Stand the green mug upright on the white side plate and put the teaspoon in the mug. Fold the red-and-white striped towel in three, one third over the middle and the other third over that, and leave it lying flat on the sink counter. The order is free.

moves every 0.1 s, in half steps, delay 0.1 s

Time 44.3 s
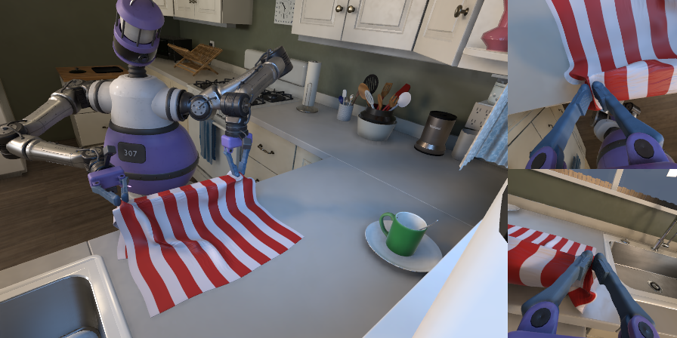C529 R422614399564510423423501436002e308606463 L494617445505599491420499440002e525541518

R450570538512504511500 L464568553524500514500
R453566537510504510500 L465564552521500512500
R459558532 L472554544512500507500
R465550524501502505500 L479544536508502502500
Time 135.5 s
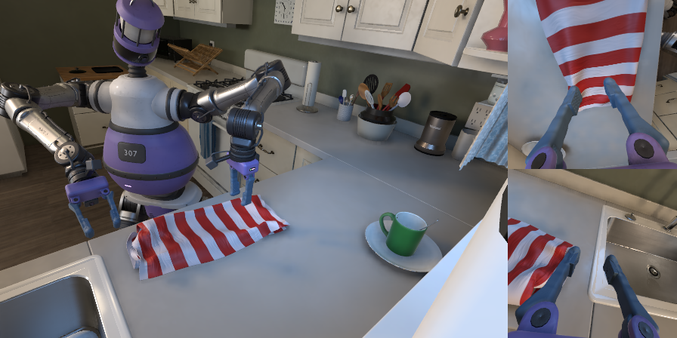C529 R420614373557543430422500437040e327570459 L493614409501600501440500580038e517545484

R467510497507500504500 L404496463e440470449
R472510496506500506500 L404500463e443484446
R477508496504500505500e494488503 L402500462e453504445
R480508495504500505500e494492503 L404502463e456516444
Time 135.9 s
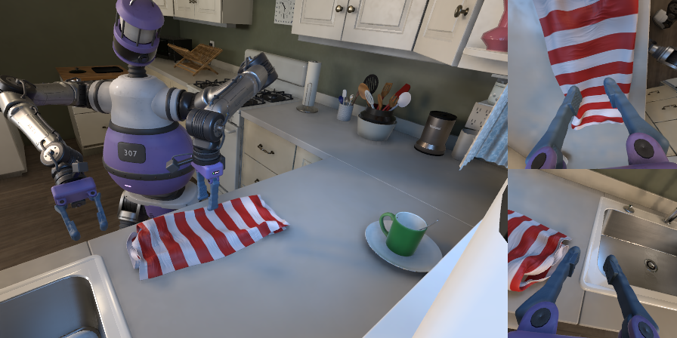C529 R414616372556547432422500437040e325567460 L472613401500600501440500580038e504542472

R481508496505500503500 L404502463e453522445
R481506496505500503500 L405502464e448520447
R479506497504500505500 L407502465e439514451
R481506496504500505500 L409502466e448532449
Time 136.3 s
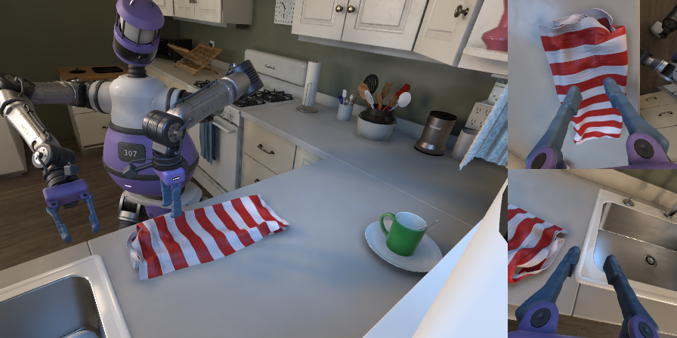C529 R410617371554551433423500437040e324565461 L451614393500600501440500580038e492545460

R485508498 L424502472e471560451
R490506497503500502500 L448502479e489572459
L475502488e496552475
L493500496
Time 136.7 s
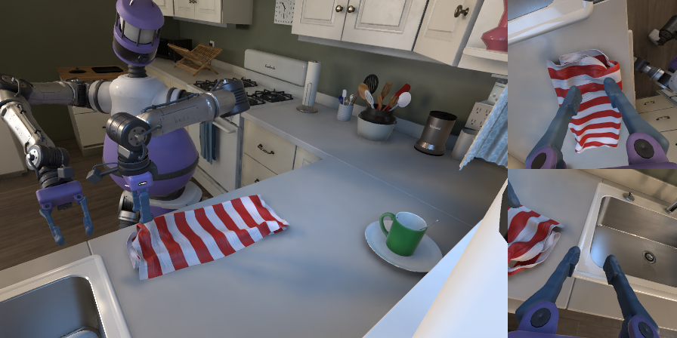C529 R407619371553554435423500437040e323566460 L438614388500600501440499580038e488558451

R499500502
hold
hold
L502504492495500504500
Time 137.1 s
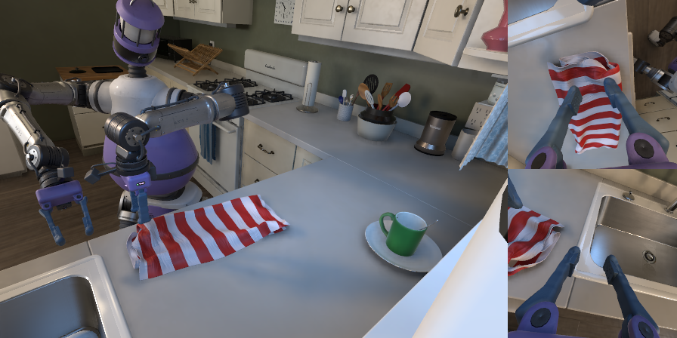C529 R407619371553554435423500437040e322566461 L438614388500600500440500580038e488558451

L504508481491500511500
L509514468487500518500
L512518459483500525500e532514512
L514520455479500527500e535508516
